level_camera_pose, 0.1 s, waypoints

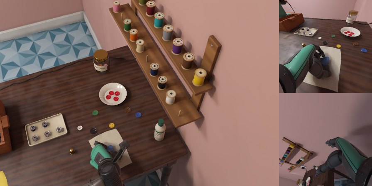R 135 692 82, -14 9 99, 99 4 14, 96, tips 15 -12 123, 21 106 124, 4 106 125, -13 107 122, -28 104 102. L -99 974 427, 30 83 47, 84 0 -54, 20, tips 17 -22 107, 17 -70 108, 6 -45 63, -10 -43 56, -22 -42 51. Camera 983, 1 82 58, 100 -1 0
R534673270486509599599504514096t500500500i500500500m500500500r500500500l500500500 L475744357530583547584500446020t500500500i500500500m500500500r500500500l500500500

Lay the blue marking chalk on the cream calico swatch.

L475745356531583547584500445005t500498499i501505498m500501502r500501502l501501502
